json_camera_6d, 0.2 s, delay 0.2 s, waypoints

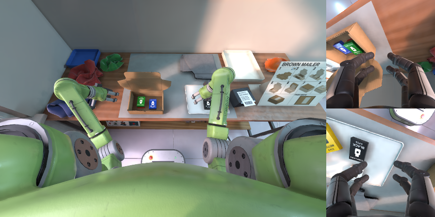R 241 -64 722, -7 28 96, -94 30 -15, 59, tips 19 -38 146, 18 38 146, -18 38 146, -18 -38 146. L -306 -82 680, 25 -3 97, -90 -37 22, 29, tips 18 23 147, 18 -23 147, -18 -23 147, -18 22 147. Base. Head 0 64. Camera 725, 0 -44 -90
{"right": {"position": [0.241, -0.064, 0.722], "rotation": [0.327, 0.913, -0.245, -0.943, 0.297, -0.152], "gripper": 0.059, "thumb": [0.019, -0.038, 0.146], "index": [0.018, 0.038, 0.146], "middle": [-0.018, 0.038, 0.146], "ring": [-0.018, -0.038, 0.146]}, "left": {"position": [-0.306, -0.082, 0.680], "rotation": [-0.346, 0.930, 0.122, -0.904, -0.366, 0.221], "gripper": 0.029, "thumb": [0.018, 0.023, 0.147], "index": [0.018, -0.023, 0.147], "middle": [-0.018, -0.023, 0.147], "ring": [-0.018, 0.022, 0.147]}, "base": [0.000, 0.000, 0.000], "head": [0.001, 1.116]}

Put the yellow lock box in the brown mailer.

{"right": {"position": [0.332, -0.062, 0.726], "rotation": [0.467, 0.856, -0.222, -0.880, 0.427, -0.206], "gripper": 0.061, "thumb": [0.019, -0.038, 0.146], "index": [0.018, 0.038, 0.146], "middle": [-0.018, 0.038, 0.146], "ring": [-0.018, -0.038, 0.146]}, "left": {"position": [-0.306, -0.082, 0.680], "rotation": [-0.347, 0.930, 0.122, -0.904, -0.366, 0.221], "gripper": 0.029, "thumb": [0.018, 0.023, 0.147], "index": [0.018, -0.021, 0.147], "middle": [-0.018, -0.022, 0.147], "ring": [-0.018, 0.022, 0.147]}, "base": [0.000, 0.001, 0.000], "head": [-0.008, 1.116]}
